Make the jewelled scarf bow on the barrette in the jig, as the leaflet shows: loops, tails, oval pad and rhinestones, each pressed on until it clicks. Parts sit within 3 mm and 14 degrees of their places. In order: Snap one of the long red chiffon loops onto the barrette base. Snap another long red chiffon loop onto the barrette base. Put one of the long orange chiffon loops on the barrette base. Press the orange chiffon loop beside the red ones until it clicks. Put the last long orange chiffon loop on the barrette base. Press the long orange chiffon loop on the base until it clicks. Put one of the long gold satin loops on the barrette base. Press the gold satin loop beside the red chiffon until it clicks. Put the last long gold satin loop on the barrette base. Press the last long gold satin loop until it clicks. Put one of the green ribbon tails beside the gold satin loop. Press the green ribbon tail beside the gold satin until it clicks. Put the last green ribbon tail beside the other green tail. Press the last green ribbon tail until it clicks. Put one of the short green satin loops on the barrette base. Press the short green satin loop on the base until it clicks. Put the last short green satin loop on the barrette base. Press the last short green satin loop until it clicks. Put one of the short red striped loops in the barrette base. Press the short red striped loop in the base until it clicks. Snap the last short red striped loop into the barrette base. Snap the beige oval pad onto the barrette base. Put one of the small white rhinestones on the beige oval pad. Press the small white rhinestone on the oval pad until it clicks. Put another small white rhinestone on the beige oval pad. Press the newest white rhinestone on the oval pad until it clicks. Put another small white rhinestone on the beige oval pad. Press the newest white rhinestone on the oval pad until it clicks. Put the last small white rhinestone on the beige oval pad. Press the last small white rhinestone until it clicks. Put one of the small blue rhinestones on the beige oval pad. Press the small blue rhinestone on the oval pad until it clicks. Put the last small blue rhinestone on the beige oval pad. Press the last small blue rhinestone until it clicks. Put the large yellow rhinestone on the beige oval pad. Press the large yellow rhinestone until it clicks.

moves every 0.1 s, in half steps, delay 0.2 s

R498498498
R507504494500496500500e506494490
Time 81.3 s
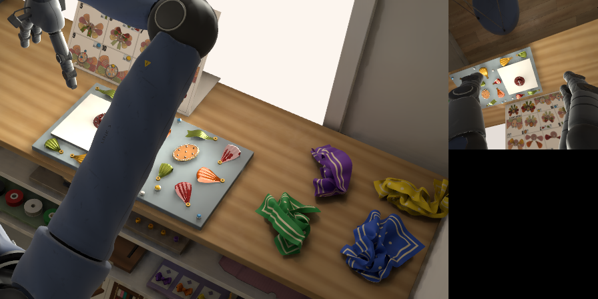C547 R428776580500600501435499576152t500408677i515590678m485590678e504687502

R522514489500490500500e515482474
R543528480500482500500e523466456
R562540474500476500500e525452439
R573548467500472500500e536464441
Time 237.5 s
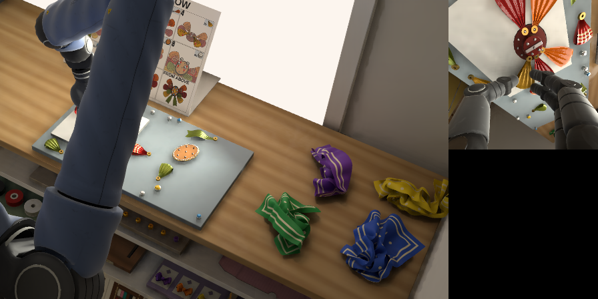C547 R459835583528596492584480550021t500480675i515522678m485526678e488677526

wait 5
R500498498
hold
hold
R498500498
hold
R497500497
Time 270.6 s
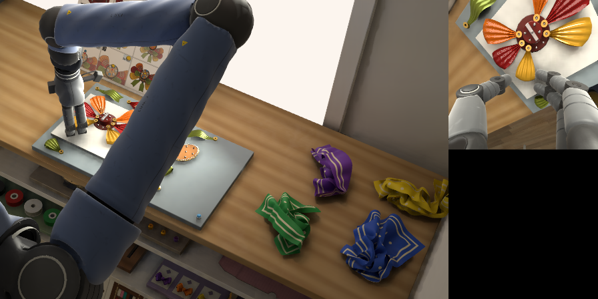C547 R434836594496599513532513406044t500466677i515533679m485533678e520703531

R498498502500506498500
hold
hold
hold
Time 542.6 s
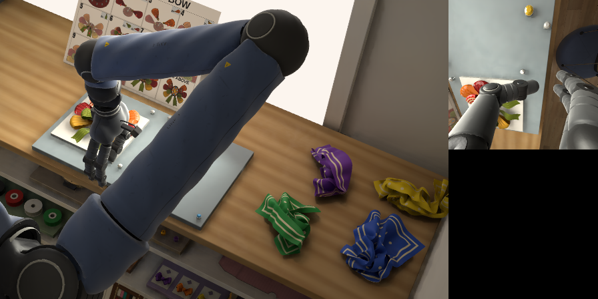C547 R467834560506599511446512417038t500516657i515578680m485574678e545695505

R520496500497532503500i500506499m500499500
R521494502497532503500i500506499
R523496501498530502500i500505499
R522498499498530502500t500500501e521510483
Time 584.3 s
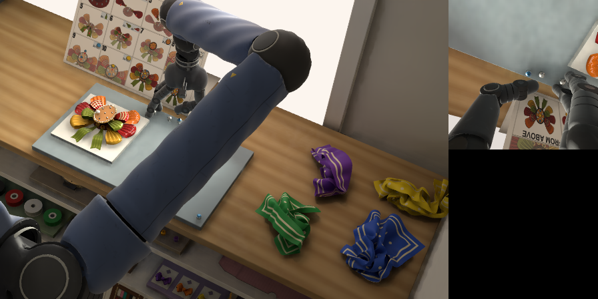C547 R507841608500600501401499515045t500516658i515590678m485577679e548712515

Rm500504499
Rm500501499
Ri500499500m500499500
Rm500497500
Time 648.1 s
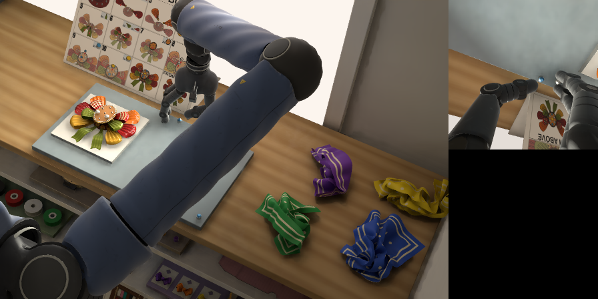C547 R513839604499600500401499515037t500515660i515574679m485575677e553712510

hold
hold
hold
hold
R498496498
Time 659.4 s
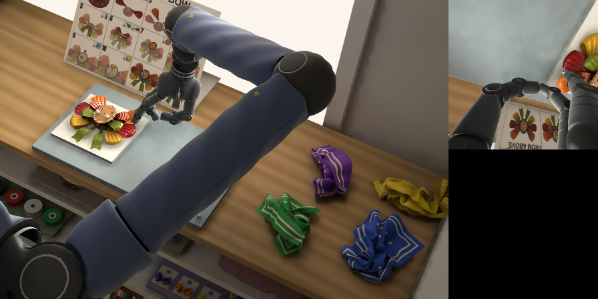C547 R498838597486599502402485512027t500516652i515590678m485541678e559715504

R498502498t500501497
Rt500501499
Rt500500501
R498498498t500500501
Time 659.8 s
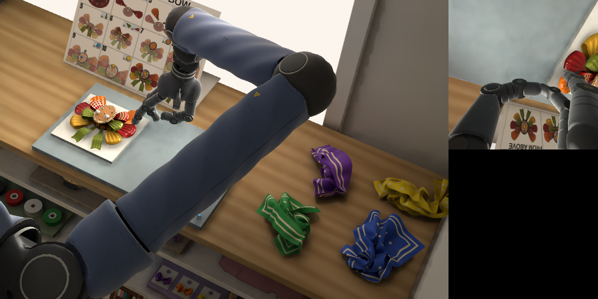C547 R498839597486599502402485512025t500518647i515590678m485541678e559715504

R500500498t500500498
R500500500t500500497
R502498500t500500497
R502498500
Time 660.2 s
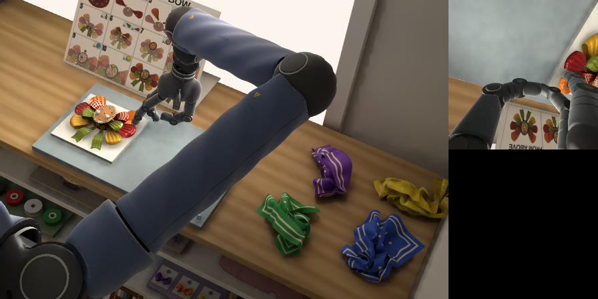C547 R499839597486599502402485512025t500518647i515590678m485541678e560716504

R502498500i500500499
R500498500t500500501
R500498500
R500498500t500500502i500501500
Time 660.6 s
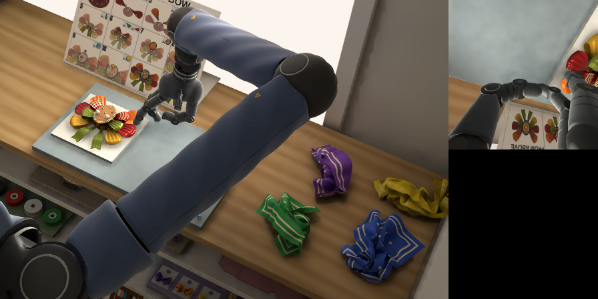C547 R499839597486599502402485512024t500519645i515590678m485541678e560716504

R502496500t500500502
R500496498t500500501
Rt500500497
Rt500500497
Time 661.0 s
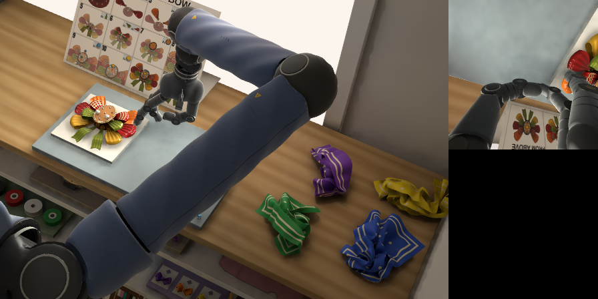C547 R500839597486599502402485512025t500518647i515591678m485541678e560716503

Rt500500497
hold
hold
Rt500500501
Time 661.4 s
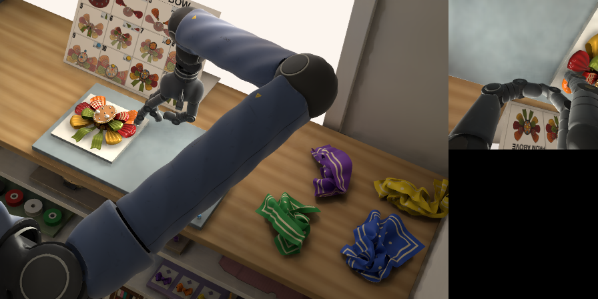C547 R500839597486599502402485512025t500519644i515591678m485541678e560716503

hold
Rt500500502
Rt500500502
Rt500500502
R498498500t500500502
R500498500
Rt500500497
R502498498t500500497
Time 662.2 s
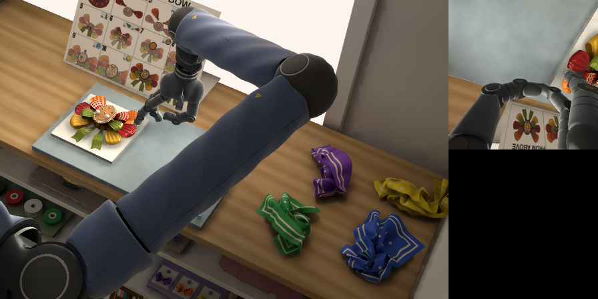C547 R500839597486599502402485512025t500519647i515591678m485541678e560716504

R502498500
R502496500t500500499
R502496500
Rt500500501
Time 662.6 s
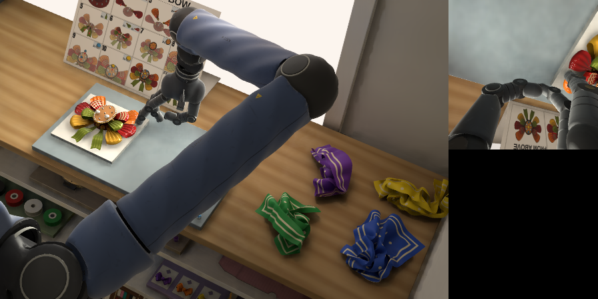C547 R501839597486599502402485512025t500519644i515591678m485541678e560716503

R500498500
R502498500
R504498499t500500502
hold
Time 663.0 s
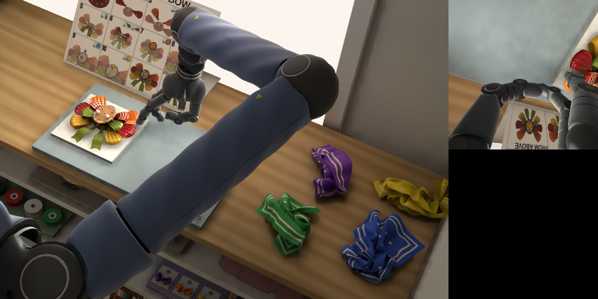C547 R502839597486599502402485512024t500519645i515591678m485541678e561716503

R502494500
R502490500t500500497
R500484498t500499497
R494480499t500500497
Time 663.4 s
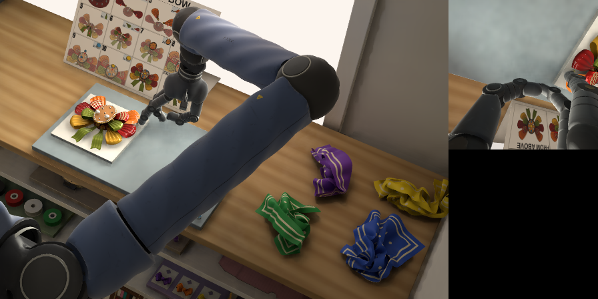C547 R503839597486599502402485512025t500519647i515591678m485541678e561716502

R485482499t500500499
R479484498e489490507
R477488497t500500501
R479490497
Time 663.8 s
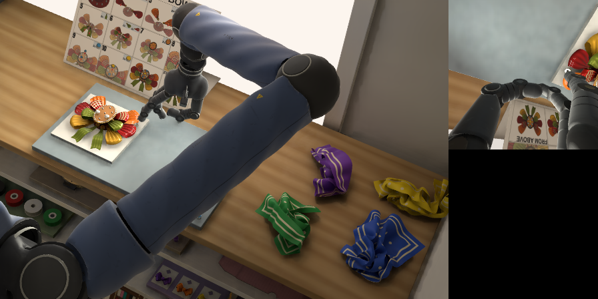C547 R501836597486599502402485512025t500519643i515591678m485541678e560713502

R487494497t500500502
R494496499t500500502
Rt500500502
R498498500t500500502
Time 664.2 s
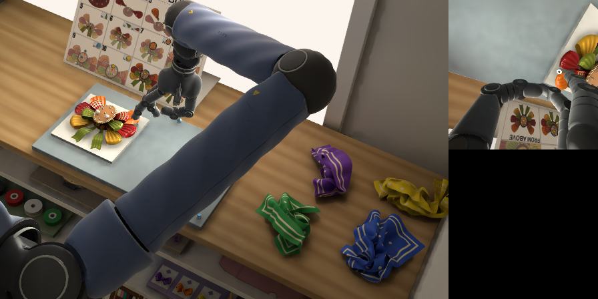C547 R498834597486599502402486512024t500519645i515591678m485541678e559713503

hold
Rt500500497
Rt500499497
hold
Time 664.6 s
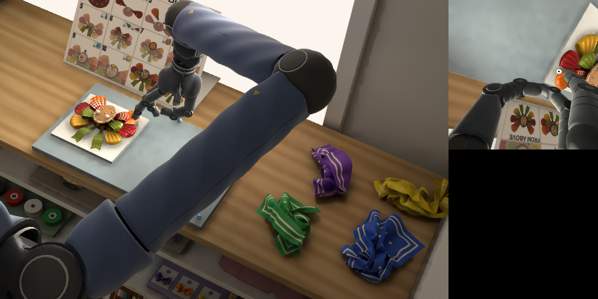C547 R498834597486599502402486512024t500519647i515591678m485541678e559713503

Rt500500499
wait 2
R494504499t500500501
R490510500
R490512500t500500502
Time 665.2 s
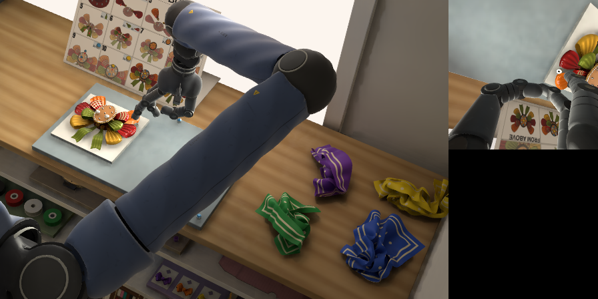C547 R498835597486599502402485512024t500519644i515591678m485541678e559713503

R494510499t500500502
R496508499t500500503
R498506498t500500501
Rt500500497
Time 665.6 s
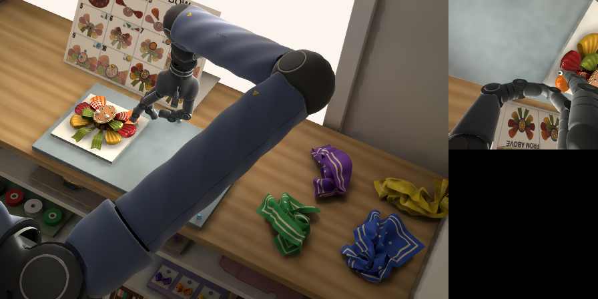C547 R497838597486599502402485512025t500519647i515591678m485541678e559715504

R500502498t500500497
R502500498t500500497
R502498500
R502498500
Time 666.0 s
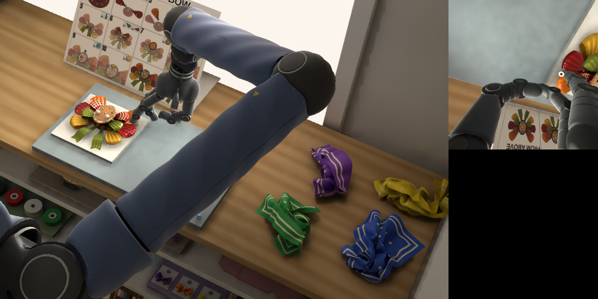C547 R497839597486599502402485512025t500519644i515591678m485541678e559715504

R502498500t500500501
R504498499
Rt500500502
R502498498t500500502
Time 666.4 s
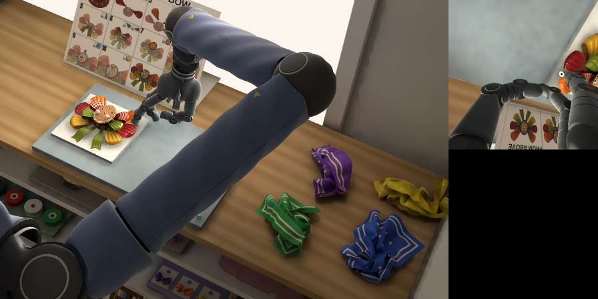C547 R499839597486599502402485512024t500519644i515591678m485541678e560716504

R502496498t500500502
R502494500
R498490500t500500498
R492488500
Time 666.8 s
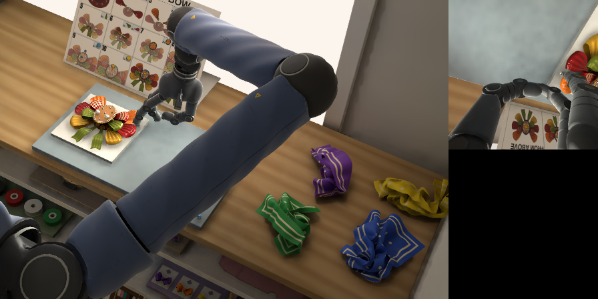C547 R499838597486599502402485512025t500519647i515591678m485541678e560715503

R486488501
R486490501t500499499
R490492500
hold
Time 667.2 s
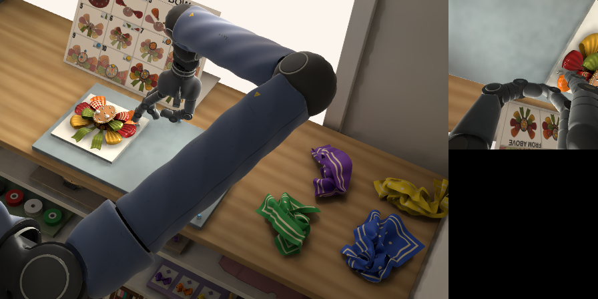C547 R498837597486599502402486512025t500519644i515591678m485541678e559715504

Rt500500501
hold
Rt500500502
Rt500500502
Rt500500502
Rt500500503
Rt500500501
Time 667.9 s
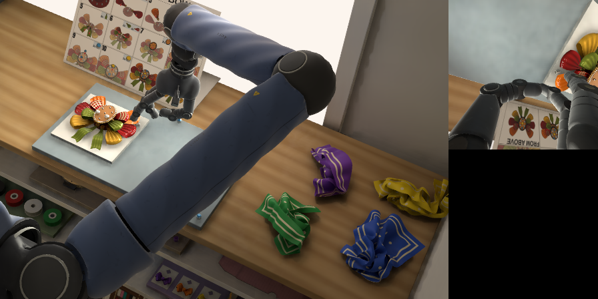C547 R497836597486599502402485512025t500518647i515591678m485541678e559714504

Rt500500498
hold
Rt500500497
R498502498
R500506498
R500508498t500500501
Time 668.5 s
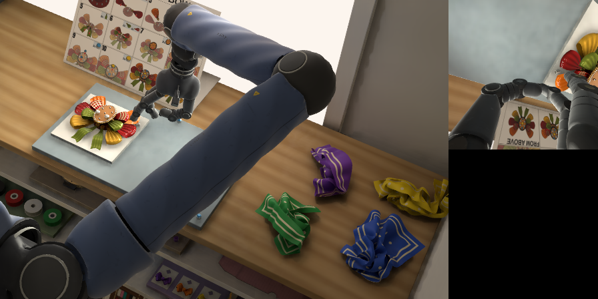C547 R497836597486599502402485512025t500519645i515591678m485541678e559715504

R498506498
R498504498t500500502
Rt500500502
R500500498
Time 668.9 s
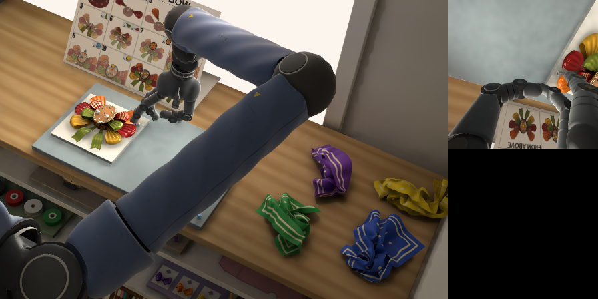C547 R498838597486599502402485512025t500519646i515591678m485541678e559716504

R502500498t500500498
R502498500t500500497e498498500
hold
R500496500
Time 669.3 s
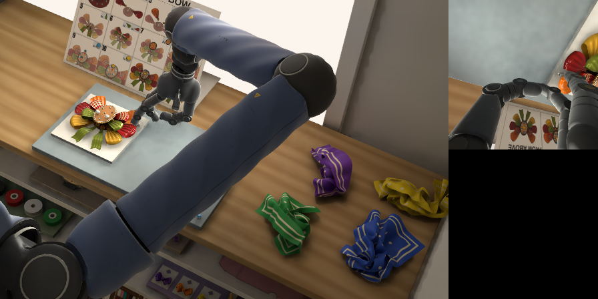C547 R498839597486599502402485512025t500519646i515591678m485541678e559715504

R502498500
R504498499t500500501
hold
R502498498t500500502
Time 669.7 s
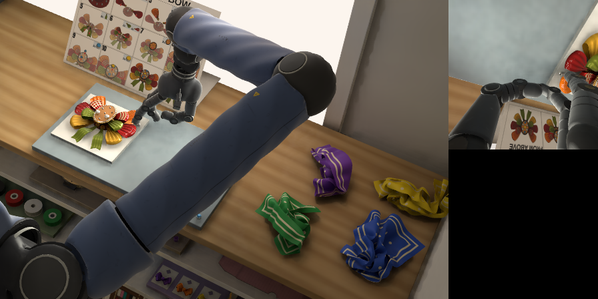C547 R499839597486599502402485512025t500519644i515591678m485541678e559715504

Rt500500502
Rt500500502
R496496499
R494496499t500500497
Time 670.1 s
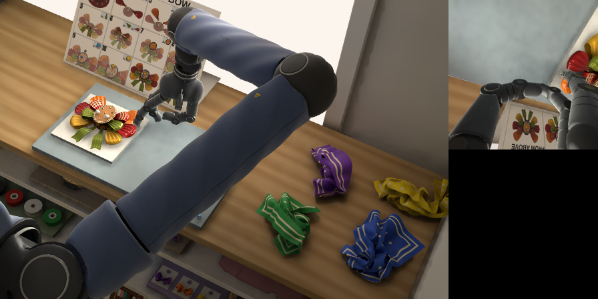C547 R500839597486599502402485512025t500519647i515591678m485541678e560715503

R492494500t500500497
Rt500500497
hold
hold
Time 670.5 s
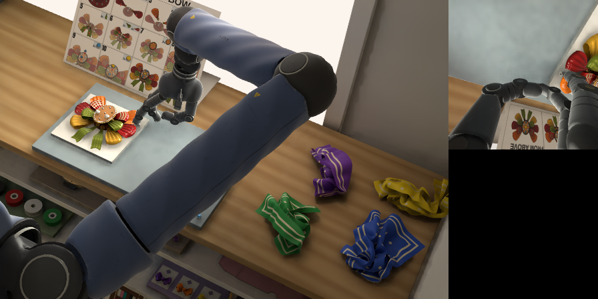C547 R499839597486599502402485512025t500519645i515591678m485541678e559715504

Rt500500501
hold
Rt500500502
Rt500500502
Rt500500502
hold
Rt500500498
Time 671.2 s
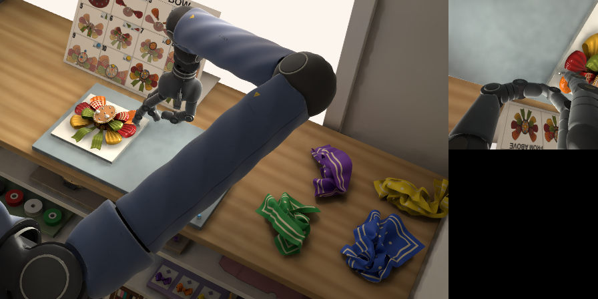C547 R499838597486599502402485512025t500519646i515591678m485541678e559715504

hold
R494496499
R492498500
R492500500
R494500499
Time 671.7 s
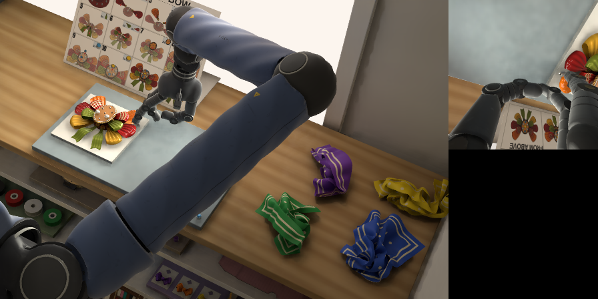C547 R498838597486599502402485512025t500519644i515591678m485541678e559715504

hold
R498498498t500500501
R500500498t500500502
R502500500t500500502
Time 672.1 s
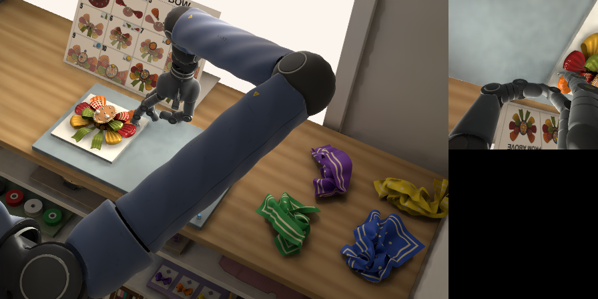C547 R498839597486599502402486512025t500519645i515591678m485541678e559715504

R502498500
Rt500500498
R500498498i500499501
R502498498i500498501
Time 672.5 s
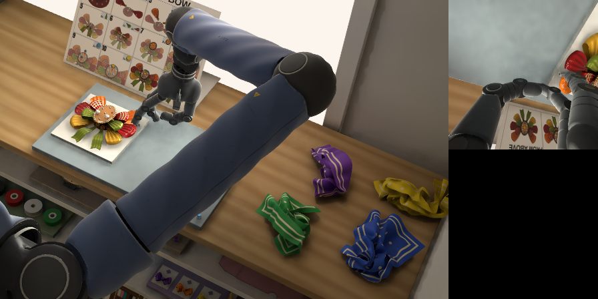C547 R498839597486599502402485512025t500519646i515591678m485541678e559715504

R502498498i500497502
Ri500496502
R500498500i500495502
Rt500500501i500495501
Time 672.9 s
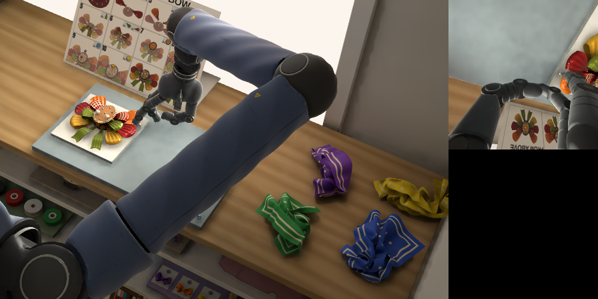C547 R499839597485599502402485512025t500519644i515592678m485541678e560716504

Rt500500502i500497500
hold
Rt500500502
Rt500500501i500499500
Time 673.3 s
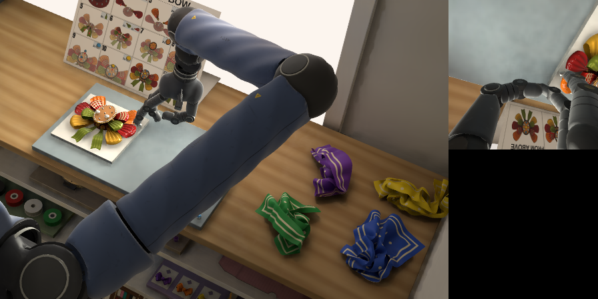C547 R499839597485599502402485512024t500519646i515590678m485541678e560716503

Rt500500498i500499501
hold
Rt500500497i500496503
hold
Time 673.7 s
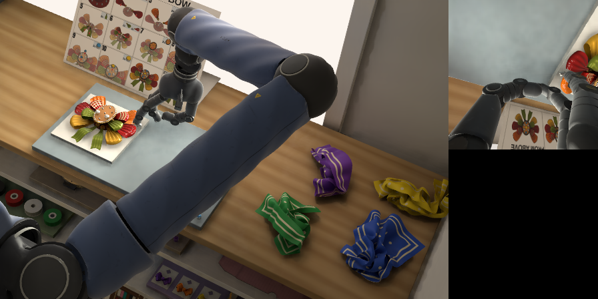C547 R499839597485599502402485512025t500519645i515591677m485541678e560716503

Ri500494503
Rt500500501i500494503
Ri500494502
Rt500500502i500495501
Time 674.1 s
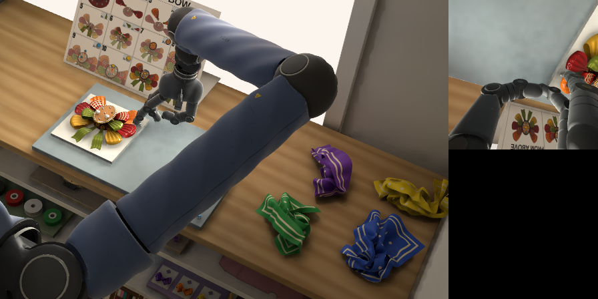C547 R499839597485599502402485512024t500519644i515591679m485541678e560716503

Ri500500499
Rt500500502i500502498
R500498500i500502498
R502496500t500500498
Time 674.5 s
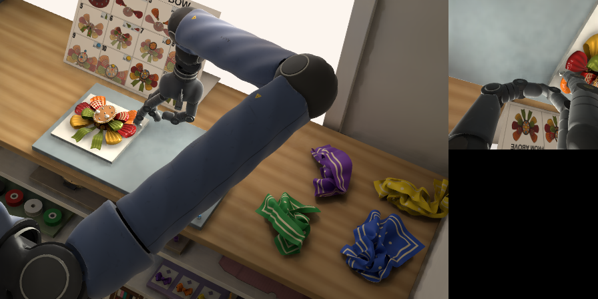C547 R499839597485599502402485512025t500519646i515591678m485541678e560716503

R502496500i500499500
R500496500i500499501
R500496502
R502498502i500497503
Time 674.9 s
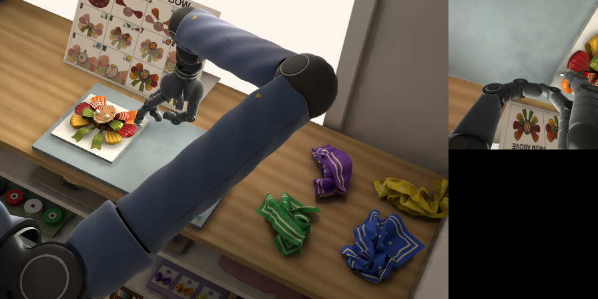C547 R500839597485599502402485512025t500519644i515592677m485541678e560716503

R502498502i500498502
R502498500t500500501i500497502
R502498500i500495502
Rt500500502i500495502
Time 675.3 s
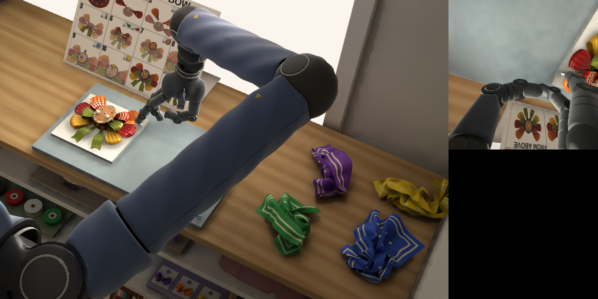C547 R501839598485599502402485512025t500519644i515592678m485541678e560716503

Rt500500502i500494501
Rt500499503i500497500
Rt500500501
Rt500500497i500503498
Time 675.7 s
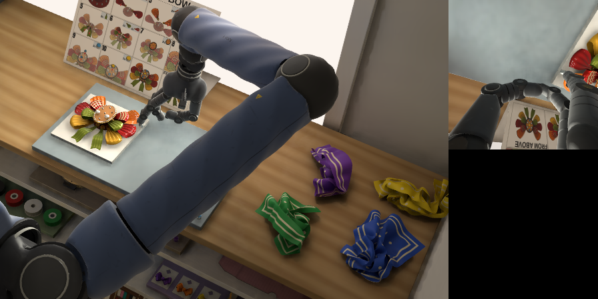C547 R502839598485599502402485512023t500519647i515587679m485541678e560716503

Rt500500497i500506498
Rt500500497i500506498
Ri500502500
Ri500499502
